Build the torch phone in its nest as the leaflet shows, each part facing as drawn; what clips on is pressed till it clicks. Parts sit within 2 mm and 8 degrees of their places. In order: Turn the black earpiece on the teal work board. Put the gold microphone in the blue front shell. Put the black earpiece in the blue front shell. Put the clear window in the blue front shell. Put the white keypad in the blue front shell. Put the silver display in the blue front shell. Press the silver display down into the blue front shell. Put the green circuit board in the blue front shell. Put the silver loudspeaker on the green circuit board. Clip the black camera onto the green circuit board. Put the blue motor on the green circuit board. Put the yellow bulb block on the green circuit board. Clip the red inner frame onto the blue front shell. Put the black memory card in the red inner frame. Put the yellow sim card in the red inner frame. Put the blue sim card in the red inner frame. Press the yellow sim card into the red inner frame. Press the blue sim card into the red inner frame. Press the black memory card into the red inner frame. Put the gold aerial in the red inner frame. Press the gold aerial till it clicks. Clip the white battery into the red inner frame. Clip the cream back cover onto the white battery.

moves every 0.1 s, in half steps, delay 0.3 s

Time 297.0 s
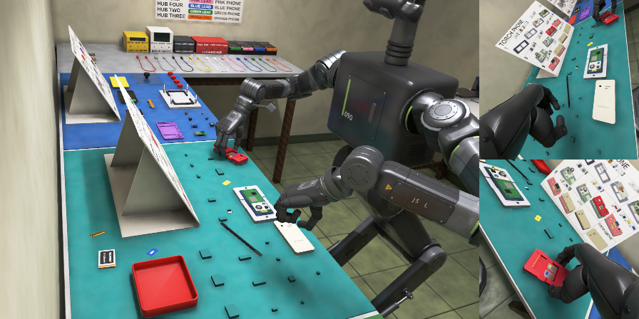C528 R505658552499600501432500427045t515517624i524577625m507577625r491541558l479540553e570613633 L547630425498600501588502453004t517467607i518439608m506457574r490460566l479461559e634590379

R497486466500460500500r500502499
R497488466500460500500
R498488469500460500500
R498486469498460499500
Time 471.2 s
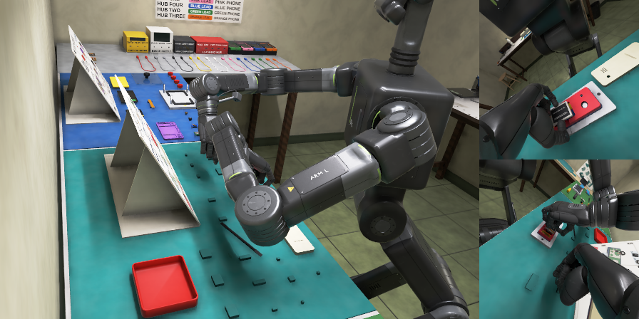C528 R497648513499600500538501408000t521544580i518547624m506544575r490540566l477538560e541598587 L523650487503600499406503465017t517476606i517431607m507455563r490458556l478458551e525615413

L502502500494500497500
hold
L502498500
hold
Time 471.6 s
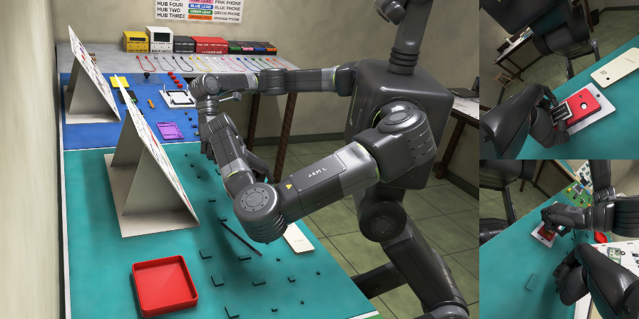C528 R497648513499600500538501408000t521544580i518547624m506544575r490540566l477538560e541598587 L523651487508599492407504465017t517476606i517431607m507455563r490458556l478458551e524615415

hold
L502500500
L504500500
L504502500
hold
L502500500e498494498
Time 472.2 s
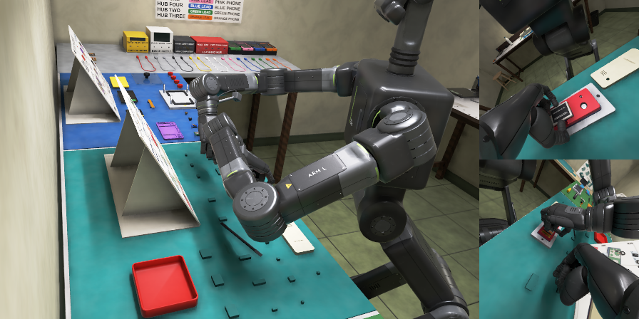C528 R497648513499600500538501408000t521544580i518547624m506544575r490540566l477538560e541598587 L523652487508599491407504465017t517476606i517431607m507455563r490458556l478458551e524615416

L502500500
hold
L500500500
L500502500
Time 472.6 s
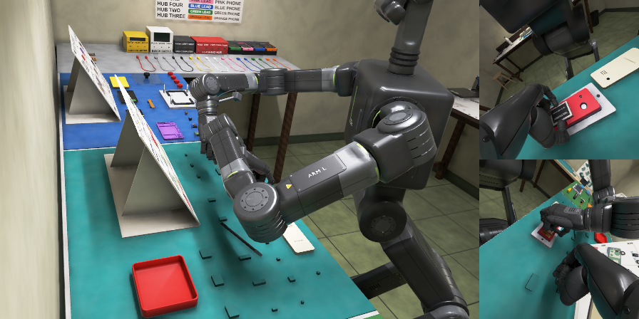C528 R497648513499600500538501408000t521544580i518547624m506544575r490540566l477538560e541598587 L524652487508599491407504465017t517476606i517431607m507455563r490458556l478458551e524615416

hold
L502502500
L502502500
hold
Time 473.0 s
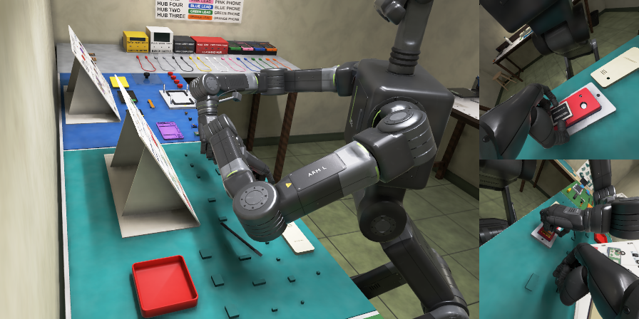C528 R497648513499600500538501408000t521544580i518547624m506544575r490540566l477538560e541597587 L524653487508599491407504465017t517476606i517431607m507455563r490458556l478458551e524614416

L502500500
L502500500
L502502500
hold
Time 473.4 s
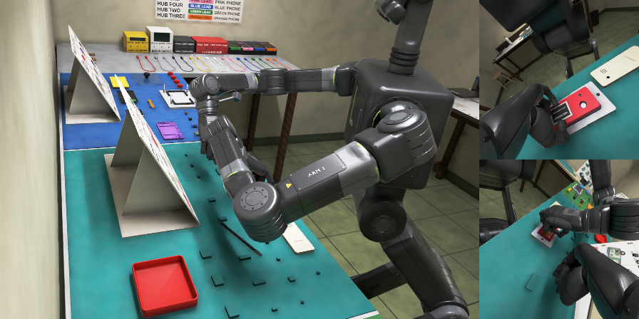C528 R497648513499600500538501408000t521544580i518547624m506544575r490540566l477538560e541597587 L524653487508599491407504465017t517476607i517431607m507455563r490458556l478458551e524615416

hold
L502498500
hold
hold
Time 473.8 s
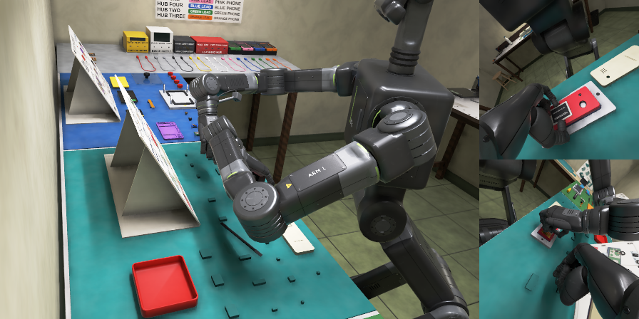C528 R497648513499600500538501408000t521544580i518547624m506544575r490540566l477538560e541597587 L524654487508599491407504465017t517476606i518431607m507455563r490458556l478458551e524615416

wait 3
Lt500498500i500503499
Lt500500499i500501500
Lt500501500i500499500
Lt500502500i500498500
Lt500503500i500497500
Lt500503500i500496500
Lm500501503r500501502l500501501
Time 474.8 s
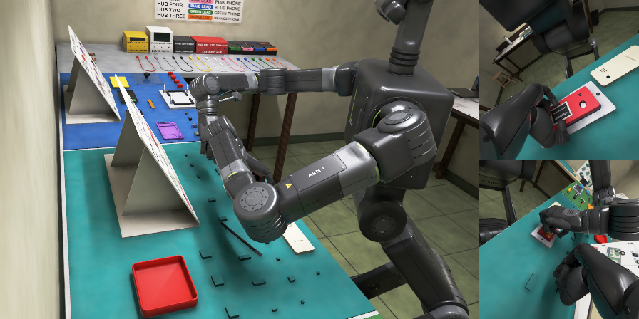C528 R497648513499600500538501408000t521544580i518547624m506544575r490540566l477538560e541597587 L524654487508599491407504465018t517477606i517431608m507455563r490458556l478458551e524615416

Lt499501500i499498500m500501506r501503503l500501503
L502492498m500500507r500501506l500501503
L502480498m500500506r500501504l501502506
L507468491502500502500m500500506r500500503l500500503
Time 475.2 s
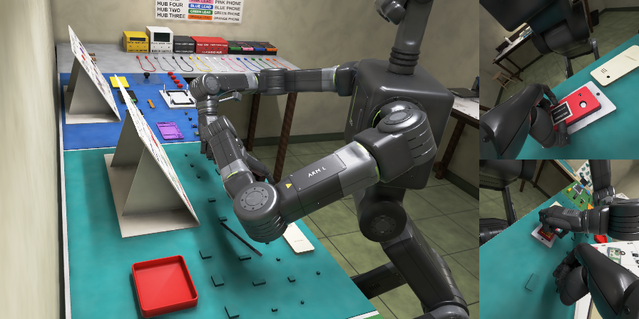C528 R497648513499600500538501408000t521544580i518547624m506544575r490540566l477538560e541597587 L524654487508599491407504465023t517480606i517427608m507456563r490458556l478458551e524615416

L514460478509500505500r500500502l500500503
L518456468513498509500r500500502l500500502
L520456463513498509500r500500502l500500502
L517464470511500507500r500500502
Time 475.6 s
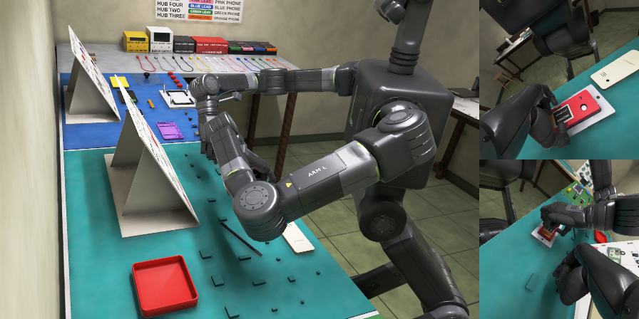C528 R497648513499600500538501408000t521544580i518547624m506544575r490540566l477538560e541597587 L524650486507599492407504465023t516480606i516427608m507456572r490460562l478460557e524614415

Lr500500502l500500501
Lr500500502l501501501
hold
L502498500
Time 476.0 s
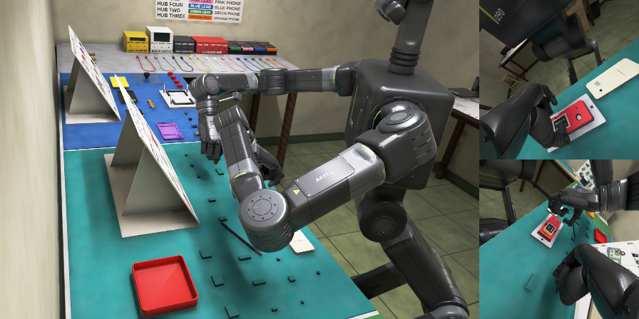C528 R497647513499600500538501408000t521544580i518547624m506544575r490540566l477538560e541597587 L527642480502600500407502464023t516480606i516427608m507456574r490460564l478460559e526612405

hold
Lt501501504i500497506m499500505
Lt502509513i501487514m499498521
Lt500521517i503475516m498477542
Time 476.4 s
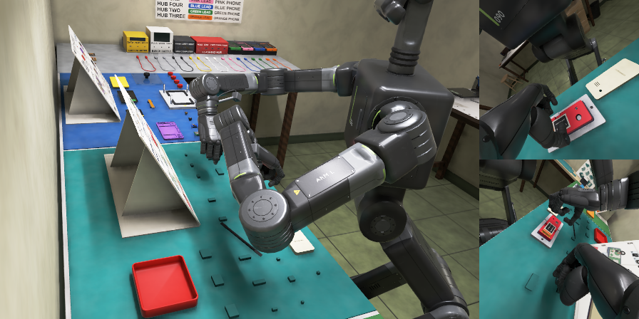C528 R497648513499600500538501408000t521544580i518547624m506544575r490540566l477538560e541598587 L527642480502600501407502464023t516480606i516427608m507456574r490460566l479461560e526612405

Lt498528512i504473510m500445545
Lt499523505i505485504m501446530
Lt499513500i505496501m502462511
Lt499505499i504498500m501482500
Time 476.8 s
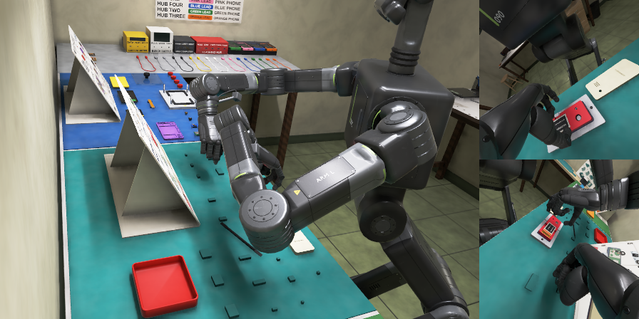C528 R497648513499600500538501408000t521544580i518547624m506544575r490540566l477538560e541597587 L527642480502600501407502464052t517494622i518407624m505447606r490460566l479461560e526612404

hold
hold
hold
Lm500499500
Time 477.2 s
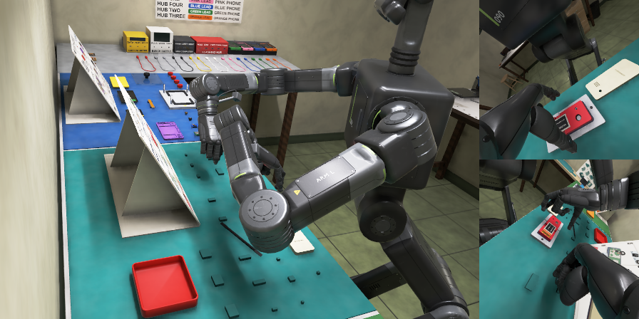C528 R497648513499600500538501408000t521544580i518547624m506544575r490540566l477538560e541597587 L527642480502600501407502464096t516512623i524396625m506397626r490460566l479461560e526612405

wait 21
L523502471500498500500t500494501i500505501m500502500
L545506440t500488501i500510501m500507500
L559508421t500484501i500515501m500512500
L559506421i500512500m500511500
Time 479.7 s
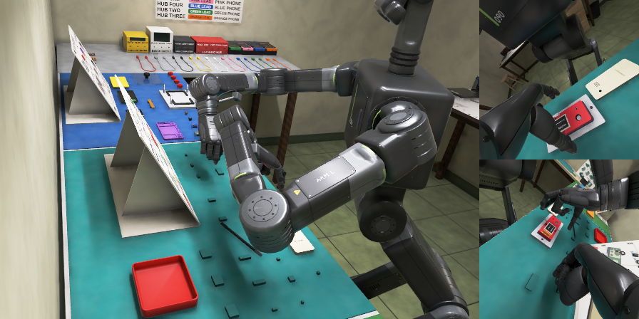C528 R497648513499600500538501408000t521544580i518547624m506544575r490540566l477538560e541597587 L527642480502600501407502464096t515512623i524395624m506394626r490460566l479461560e526612405

L557508421i500504500m500511500
L556510425i500503500m500505500
L552524429t500499500m500505500
L545536438
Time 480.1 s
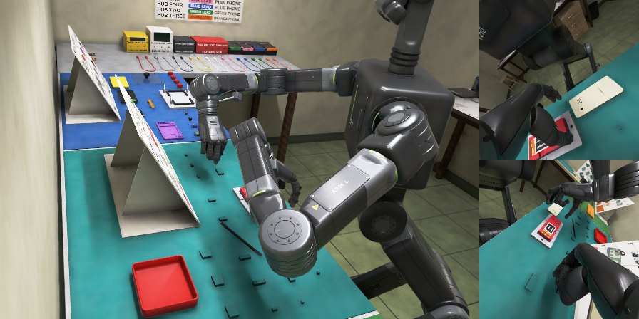C528 R497647513499600500538501408000t521544580i518547624m506544575r490540566l477538560e541597587 L537643466501600501407502464075t515497624i524409626m506404625r490460566l479461560e535612390

L530528460
hold
hold
hold
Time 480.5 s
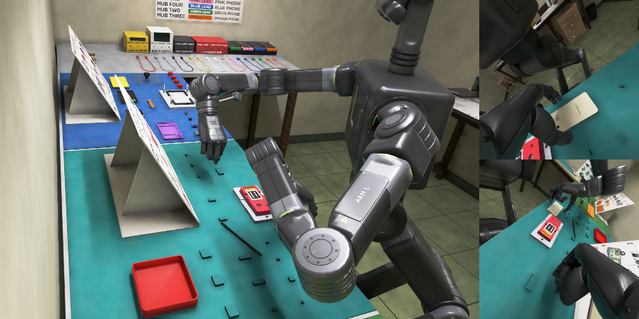C528 R497648513499600500538501408000t521544580i518547624m506544575r490540566l477538560e541598587 L548649451502600501407502463068t515495624i524412626m506411625r490460566l479461560e547609375

hold
L502500500
L502504500
L502508500
